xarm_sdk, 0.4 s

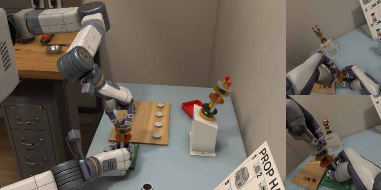R 539 -107 864, 5 93 -36, 99 -1 12, 7, tips 22 31 124, 17 63 125, 6 43 72, -10 40 64, -21 39 58. L 537 -120 963, 2 1 -100, -94 -35 -2, 6, tips 16 -36 124, 24 -56 125, 6 -57 125, -10 -40 63, -21 -39 57. Base. Camera 677 -840 1475, -9 86 -50, 99 11 1
right.set_servo_cartesian([539.2, -106.7, 864.0, 161.4, -68.0, 106.7])
right.set_gripper_position(66)
right.move_thumb(22.3, 30.8, 123.7)
right.move_index(16.9, 62.9, 124.9)
right.move_middle(5.8, 43.4, 72.1)
right.move_ring(-10.1, 40.0, 64.5)
right.move_little(-21.1, 38.9, 58.2)
left.set_servo_cartesian([537.2, -120.2, 962.6, -178.7, 0.0, -69.3])
left.set_gripper_position(50)
left.move_thumb(15.7, -36.1, 123.9)
left.move_index(24.1, -56.3, 125.3)
left.move_middle(6.3, -57.3, 125.1)
left.move_ring(-9.6, -40.1, 63.1)
left.move_little(-20.8, -39.3, 57.2)
base.move(0.0, 0.0, 0.0)

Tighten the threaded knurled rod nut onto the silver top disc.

right.set_servo_cartesian([538.5, -106.4, 850.9, 164.6, -67.3, 104.0])
right.set_gripper_position(74)
right.move_thumb(14.8, 29.6, 123.9)
right.move_index(15.0, 63.4, 125.1)
right.move_middle(6.2, 43.4, 71.9)
right.move_ring(-10.3, 40.2, 64.3)
right.move_little(-21.0, 39.3, 57.6)
left.set_servo_cartesian([539.5, -119.9, 960.8, -178.6, -0.1, -115.4])
left.set_gripper_position(0)
left.move_thumb(15.7, -46.2, 120.8)
left.move_index(22.5, -50.5, 123.5)
left.move_middle(6.3, -51.3, 122.1)
left.move_ring(-9.6, -40.1, 59.6)
left.move_little(-20.6, -39.3, 53.7)
base.move(-0.1, 0.0, 0.0)
